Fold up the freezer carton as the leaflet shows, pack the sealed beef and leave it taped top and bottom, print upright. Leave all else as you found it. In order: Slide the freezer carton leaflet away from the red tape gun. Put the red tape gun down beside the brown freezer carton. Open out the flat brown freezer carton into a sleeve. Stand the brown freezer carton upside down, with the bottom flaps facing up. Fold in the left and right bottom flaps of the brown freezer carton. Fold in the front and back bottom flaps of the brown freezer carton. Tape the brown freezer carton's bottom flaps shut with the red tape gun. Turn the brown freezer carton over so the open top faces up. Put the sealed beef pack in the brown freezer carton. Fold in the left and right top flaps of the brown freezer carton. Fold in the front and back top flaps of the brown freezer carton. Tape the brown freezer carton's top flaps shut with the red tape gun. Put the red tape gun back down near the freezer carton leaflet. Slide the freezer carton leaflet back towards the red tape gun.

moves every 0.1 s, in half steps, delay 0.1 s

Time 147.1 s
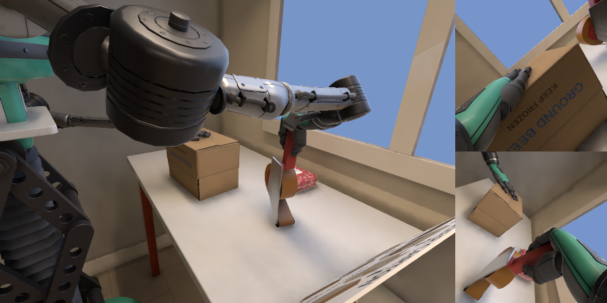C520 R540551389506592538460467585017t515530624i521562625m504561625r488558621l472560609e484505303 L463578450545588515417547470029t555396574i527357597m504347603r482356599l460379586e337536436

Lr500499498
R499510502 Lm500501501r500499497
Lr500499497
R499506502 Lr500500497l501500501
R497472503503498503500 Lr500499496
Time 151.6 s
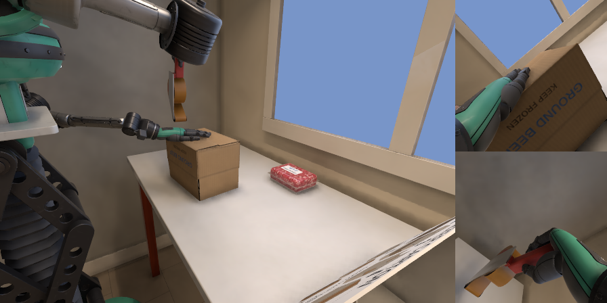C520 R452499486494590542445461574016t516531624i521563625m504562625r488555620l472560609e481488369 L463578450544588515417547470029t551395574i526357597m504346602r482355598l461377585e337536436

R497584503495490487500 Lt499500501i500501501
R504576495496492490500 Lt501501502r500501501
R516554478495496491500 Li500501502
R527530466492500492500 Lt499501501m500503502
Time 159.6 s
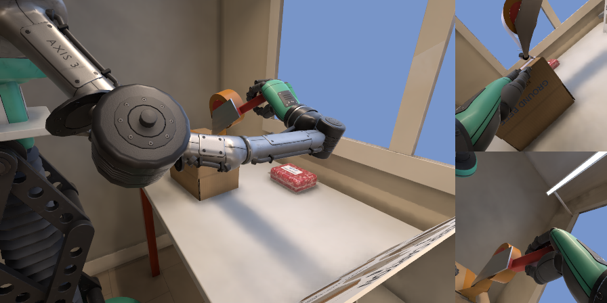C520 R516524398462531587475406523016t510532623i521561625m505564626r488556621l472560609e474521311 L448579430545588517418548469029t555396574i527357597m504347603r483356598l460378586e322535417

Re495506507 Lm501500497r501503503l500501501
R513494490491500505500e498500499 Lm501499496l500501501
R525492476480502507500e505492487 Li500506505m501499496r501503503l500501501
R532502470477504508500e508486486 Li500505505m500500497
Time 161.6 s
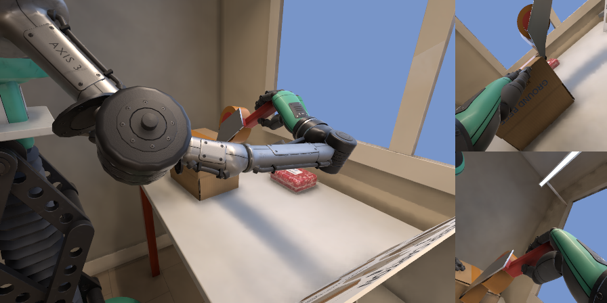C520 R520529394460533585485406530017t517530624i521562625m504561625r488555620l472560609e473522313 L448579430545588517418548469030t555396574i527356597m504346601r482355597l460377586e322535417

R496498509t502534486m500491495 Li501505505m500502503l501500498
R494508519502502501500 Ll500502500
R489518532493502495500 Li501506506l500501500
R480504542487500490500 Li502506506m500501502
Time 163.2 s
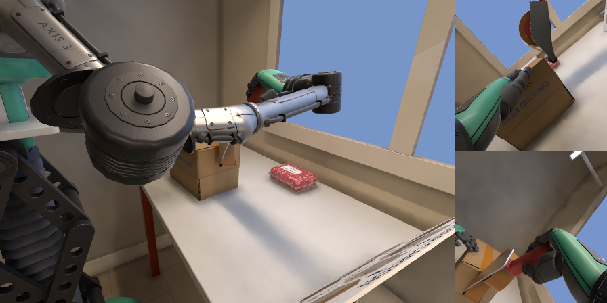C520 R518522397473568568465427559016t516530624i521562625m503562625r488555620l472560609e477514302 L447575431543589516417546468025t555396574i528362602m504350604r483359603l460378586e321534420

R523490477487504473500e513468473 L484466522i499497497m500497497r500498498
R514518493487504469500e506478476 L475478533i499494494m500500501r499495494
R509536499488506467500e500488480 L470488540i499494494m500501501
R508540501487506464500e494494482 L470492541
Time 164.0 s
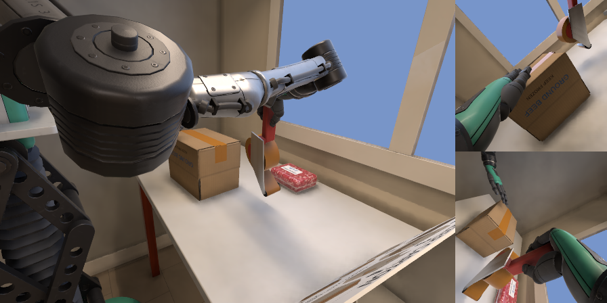C520 R526535393515584552443465574016t516531624i520562625m504562625r487555620l472560609e477508294 L437569444542590515416545468030t555396574i527357597m504346601r483358601l460378586e312525434

R510542502487506464500 L470494540e475468529
R510540502489506465500 L470494540e475468522
R506546500487506464500t501533486r501497499 L468494539e476466520
R505552498486506466500 L468494539e476466520
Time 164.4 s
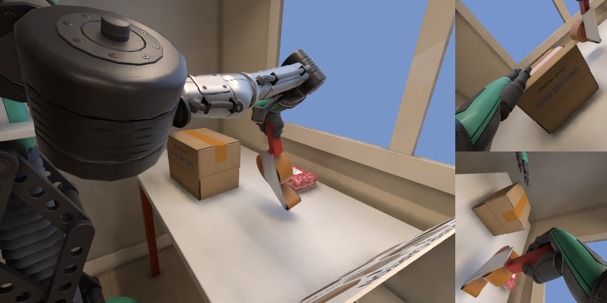C520 R529544393538583542440488579016t515531624i520562625m504562625r487555621l472560609e476507291 L431567453542590515416545468030t555396574i527357597m504346602r483358601l460378586e307518439

R496560494490504476500 L468494539e479466519
R488562488494502489500 L471492538e480466517
R487542490497500497500 L480492526e488476512
R493516495 Le496490505
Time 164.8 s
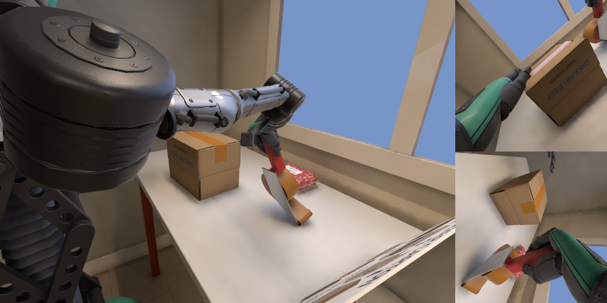C520 R528556392547580536440499580016t514531624i520562625m504563625r488556621l472560609e474508289 L425566460542589515416545469030t555396574i527357597m504346602r483358601l460378586e303511443

hold
hold
R484528487498500506500
R469558476494500508500t503527490i500484494
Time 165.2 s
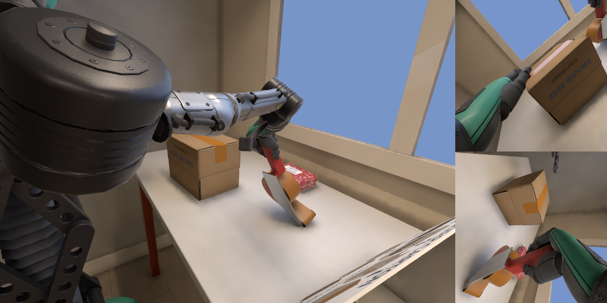C520 R527558391547581536440499580016t513531624i520561625m504563625r488555621l472560609e473509288 L425566460542590515416544468030t555396574i527357597m504346602r483358601l460378586e303511443

R462578471491500511500t504524492i500487495m500491496
R469588476493500512500t508522493i500490496m500492497r500498499
R475588481495500513500t513521494i500494498
R477594482494500515500t516522494i500497499r500499500
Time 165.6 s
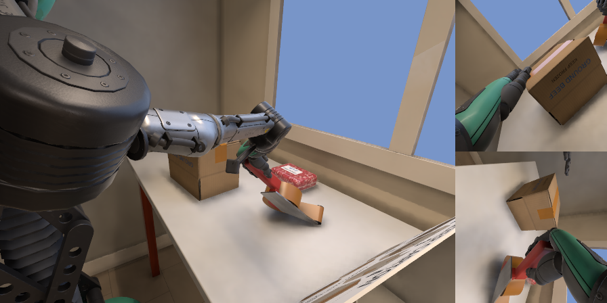C520 R520573386544584531440501580018t503526624i521557623m504562625r487555620l472560609e469512287 L425566460542589515416545468030t555396574i527357597m504346602r483358601l460378586e303511443

R478594484493500517500t519523494i500499500m500494498r501500500
R482596486492500518500t519525494m500498499r501500500
R490580494495498517500t510522494m500498499r500501501
R492564494495498513500t504517496i499490497m500494498
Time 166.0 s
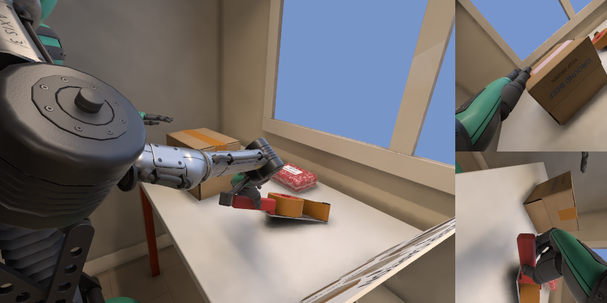C520 R517592383537589527440500580018t520531624i522565626m503563625r488554620l472560609e467518292 L425566460542590515416544468030t555396574i527357597m504346602r483358601l460378586e303511443

R492554494496500509500t499514496i499487496r500502501
R495548496497500507500t495510497i499488496m501495498
R498530499496500505500t493509497i499489497m501498499r500505503
Rt493510497r499507504
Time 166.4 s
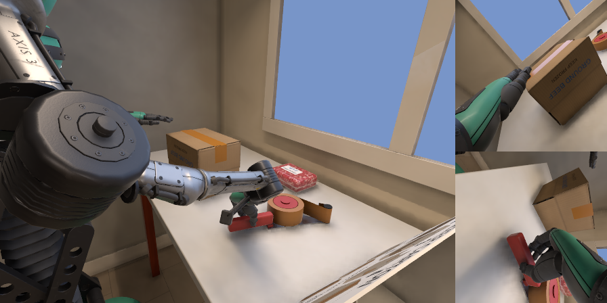C520 R515600382533591526440499580017t521530625i521564626m504560624r488551618l472560609e466522296 L425566460542590515416545468030t555396574i527357597m504346602r483358601l460378586e303511443

R500508500t493513496
Rt493515495i499489496m500498499
R501508498497500501500t495512496i500491497r500505503 L503498503496498498500
R500506500t498504499i500497499m500499500r500502501 L514486519476490494500
R500504500t500499500i500501500m500501500r500501500 L527470535454480491500
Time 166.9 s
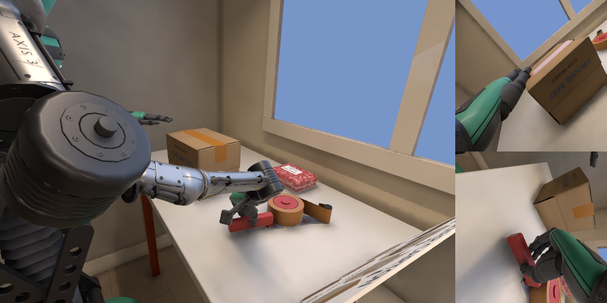C520 R515600382533591525441499580017t520530624i521564626m504560624r488551618l472560609e466522296 L425566460543590513417544466030t555396574i527357597m504346602r483358601l460378586e303511444

R502500501t500498500i500501500m500502500l500502500 L535462545442474489500
R500490500t500498500i500502500m500503500r500503501l500503500 L535462545440474488500
R500450500t500498500i500502500m500503500r500504501l500504500 L532460542440474488500
R499408502499504502500t499495500i500505500m500506500r500509502l500507500e521456461 L531460539440474488500
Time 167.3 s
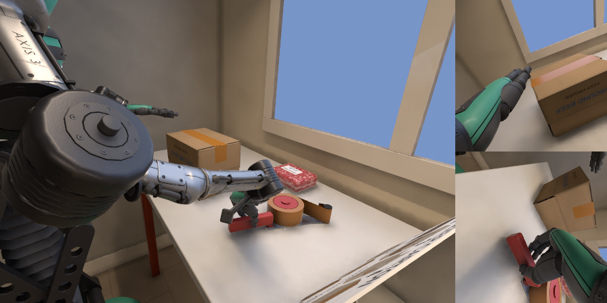C520 R515599382532592524440500580022t521527625i521566626m504563624r488553618l472562609e466520295 L433558468550586485429530437030t555396574i527357597m504346602r483358601l460378585e308507454

R493390512502518512500t497490500i500509500m500511501r499517503l500514500e523452460 L529460538440474488500
R484402523503536523500t496486500i500513500m500516501r499522503l500517500 L529462540443474487500
R475424533504548532500t496488500i500512500m500514501r500517502l500516500 L531462539443474487500
R473444539504554536500m500509500r500513501 L530464537445476487500
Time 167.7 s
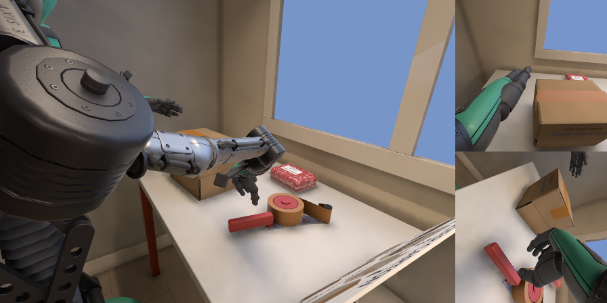C520 R513579385526594520455493589046t518516625i521578626m504577625r487573621l472578610e470512288 L439550475561569462444504417030t555396574i527357597m504346602r483358601l460378585e313505461

R473456539503556538500t498497500r500508500l500505499 L519476523464484493500e515494515
R473458539505558539500
R473458539505558539500 L500498500
R471458538505558539500
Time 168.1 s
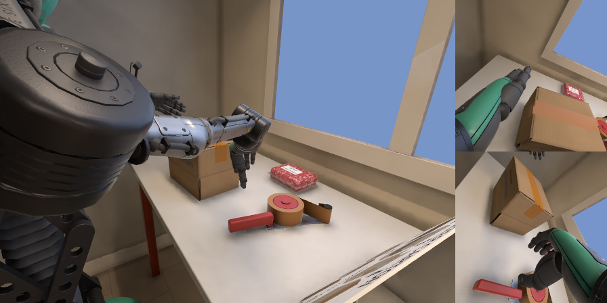C520 R507570393507598516497484599057t515511625i521583626m504583625r487583621l472586609e469513288 L443545479568558454452488413030t555396574i527357597m504346602r483358601l460378585e315504463

R472458536504558536500 L500500500
R472460536504558536500
R473460534503558538500
R473460534503558538500e470548531
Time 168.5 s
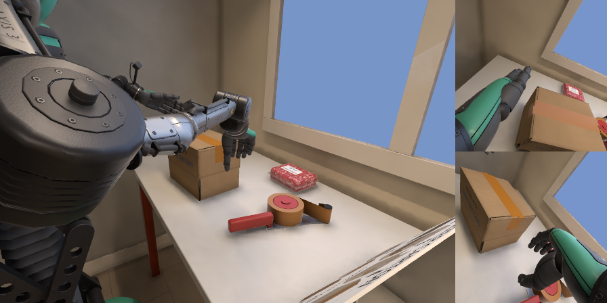C520 R500561401489597520541486590057t515511625i521583626m504583625r487584621l472586609e466518291 L443545479568558455452488413030t555396574i527357597m504346602r483358601l460378585e315505463

R473460534503558538500
R470462535504558536500
R470462535504556536500
R470462535503556538500
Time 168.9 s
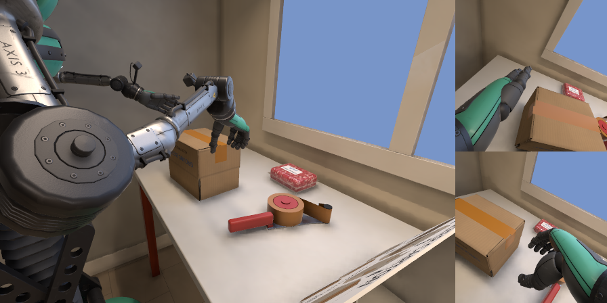C520 R494553408474591531576499565057t515511625i521583626m504583625r487584621l472586609e459528300 L443545479568558455452488413030t555396574i527357597m504346602r483358601l460378585e315505463

R469462537503558538500
R471466533503554534500
R480478522501534522500 L500500500498500499500
hold
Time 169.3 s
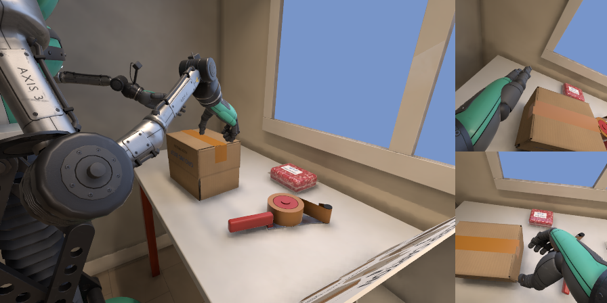C520 R488545416467582546593519533057t515511625i521583626m504583625r487584621l472586609e454535311 L443545479568558455452488413030t555396574i527357597m504346602r483358601l460378585e315505463

hold
R501500498
hold
hold
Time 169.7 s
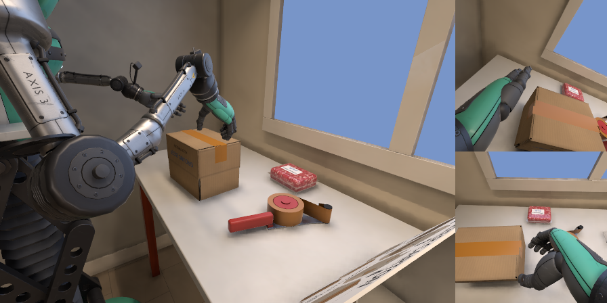C520 R487545416466582546593521531057t515511625i521583626m504583625r487584621l472586609e454535312 L443545479568557454452488413030t555396574i527357597m504346602r483358601l460378585e315505463

R498498499
hold
R499498497
hold
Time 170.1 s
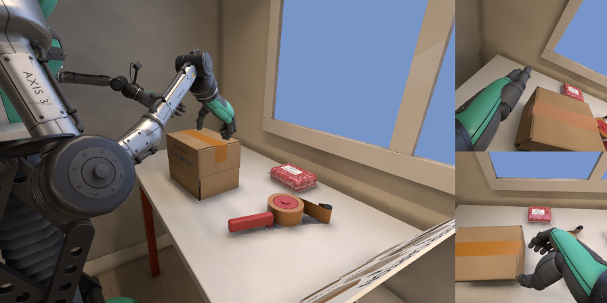C520 R487545416466582546593521531057t515511625i521583626m504583625r487584621l472586609e454535312 L443545479568557454452488413030t555396574i527357597m504346602r483358601l460378585e315505463

hold
hold
Rt504502500i500504500m500501500
Rt530519498i501518497m500512502r500504501
Rt551542486i503538489m500534499r499517500l498508498
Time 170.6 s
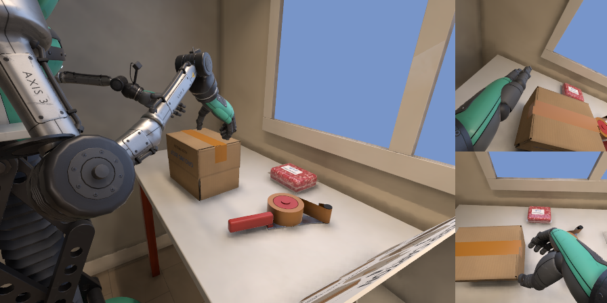C520 R487545416466582546593521531057t518512625i521585626m504584625r487584621l472586609e454535312 L443545479568557454452488413030t555396574i527357597m504346602r483358601l460378585e315505463

Rt548562468i504546479m500553488r497540492l493520492
Rt518569455i504537479m501553478r496547483l490528484
Rt490555461m501535479r497535482l491525482
Rt483532477i501509492m501514489l495516487
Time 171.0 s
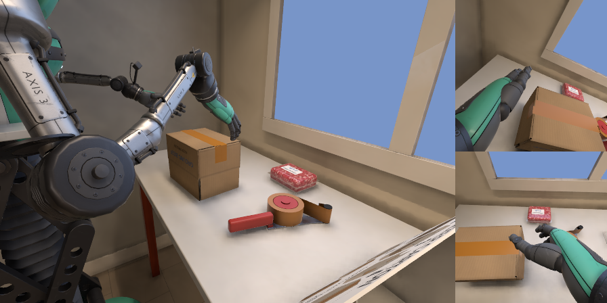C520 R487545416466582546593521531042t572583588i526636605m504644611r484629611l464610598e454535312 L443545479568557454452488413030t555396574i527357597m504346602r483358601l460378585e315505463

Rt490512492i501506494m500505494r499510491l498507493
Rt495503499l499504495
R500504500t497501501r499505495 L500504500
R500516500t500500501m500501499e489522506 L500516500e501528492
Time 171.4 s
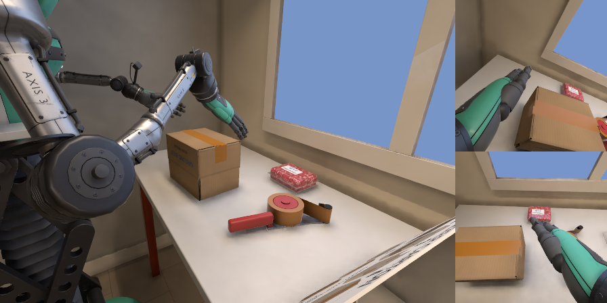C520 R487545416466582546593521531030t558603574i527644597m504653602r483643599l460622586e454535312 L443545479568557454452488413030t555396574i527357597m504346602r483358601l460378585e315505463

R500532500t499500500e482544512 L500532500e502556486
R500550500t501500500e480560511 L500550500e501572483
R499554502t498501500e481558509 L502554501e503574484
R499550502t499501500e486554507 L502550501e502566486
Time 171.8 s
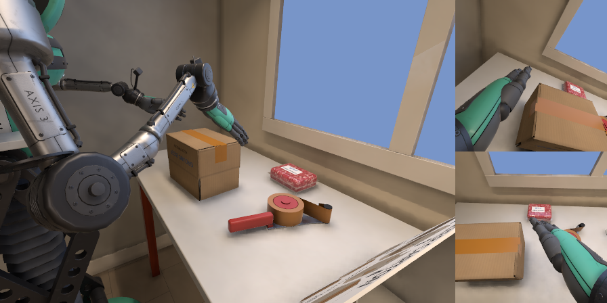C520 R487553416466582546593521531030t558603574i527644597m504653602r482644598l460623585e450545314 L443553479568557454452488413030t555396574i527357597m504346602r483358601l460378585e316518459

R500544500t498501500e491550507 L500544500e501560487
R501540498t501500500e491550507 L500540500e500556489
R500538500e489550511 L500540500e501558487
R500532500e490550513 L500530500e501558487
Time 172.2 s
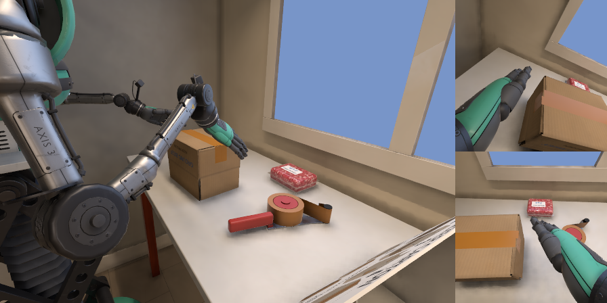C520 R487563416466582546593521531030t557604574i527644597m504653602r482644598l460623585e448555315 L443563479568557454452488413030t555396574i527357597m504346602r483358601l460378585e316530457

Rt499500500e494540515 L500516500e501548487
R500502500
hold
hold
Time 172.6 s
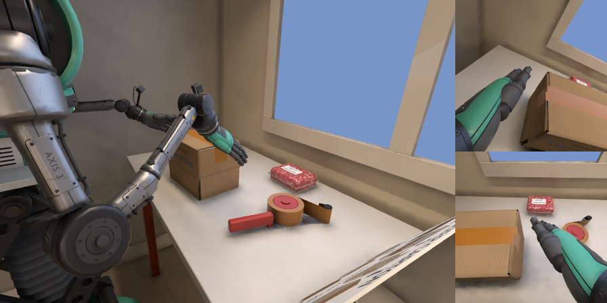C520 R487565416466582546593521531030t556604574i527644597m504653602r482644598l460623585e447560317 L443566479568557454452488413030t555396574i527357597m504346602r483357601l460378585e316536455

hold
R488514508529506508500 L506514481489500480500
R478524517557512513500 L510524465479498463500
R477524514557514513500 L508526464477498462500
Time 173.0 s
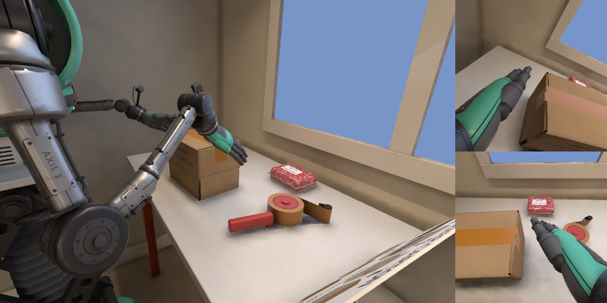C520 R486567418464574557593520531030t556604574i527644597m504653602r482644598l460623585e438561313 L444567476572549451450488414030t556396574i527357597m504346602r483357601l460377585e315537453

R483514510544512510500 L505514472484498471500
R487514510536510508500 L507512479488498477500
R489516511532508507500 L513514479487498479500
R486516512536508508500e466494477 L509518484485496479500
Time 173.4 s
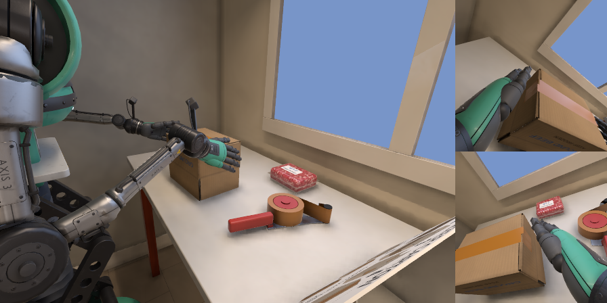C520 R482569421466551579594517530030t556604574i527644597m504653602r482644598l460623585e426561308 L446570470581527448449488415030t556396574i527357597m504346602r483357601l460377585e316532459

R478522521553510514500e480490465 L505522478483496473500e532466553
R472526525563514516500e504488460 L508520466482500471500r500497497e527516507
R469524528554514512500 L515514459486502481500e519536486
R468516530536510508500 L518502468r500497496e513528486
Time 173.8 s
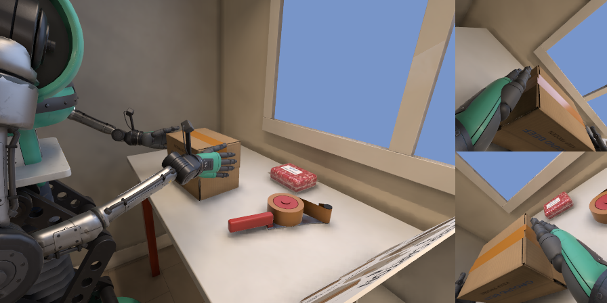C520 R478572426469516594595514529030t556604574i527644597m504653602r482644598l460623585e426559302 L448573465585506447448488415030t556396574i527357597m504346602r483356599l460377585e322530465

R471508533517506505500 L520500474e506524485
R477502529 L517502479r500500499e505522487
R486500518 L509502489r500501501e504512491
Ri499497503 Le502504496
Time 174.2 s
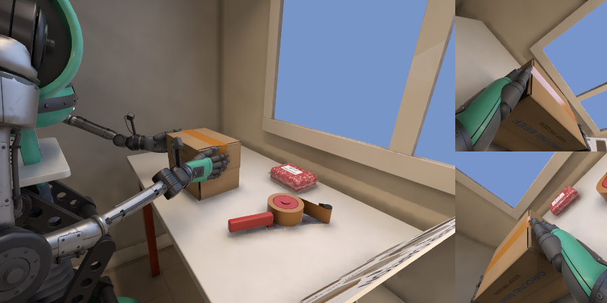C520 R473573432473504596596513526031t556604574i527645596m505655599r482646596l460623585e424561305 L452573461585505447448487415031t556396574i527355595m505345600r483354596l460377585e323534462

R496500505i499497503
Ri500497502 Lm500503503r500502503
Ri500499501m500498503r500498502 Li499502503m499503503
Ri500498502m499497504r501498503 Lr499502502e498510488
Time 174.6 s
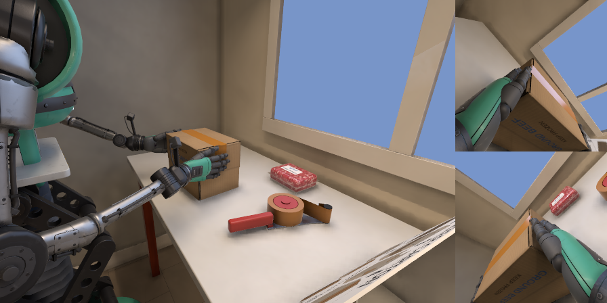C520 R473573432474505596596513525031t556604574i527644595m505655599r482646596l460623585e423561306 L452573461585505448449488415031t556396574i527355595m505345600r483354596l460377585e323535461

Ri499498502m499496505 Li499503503m499503503e494520478
Rr500498503 L503500493i499502502m499503504e495520476
Ri499498503m499496505 Li499502502m500504504r500503503e496518479
Ri500499502m499496505 Li499503504
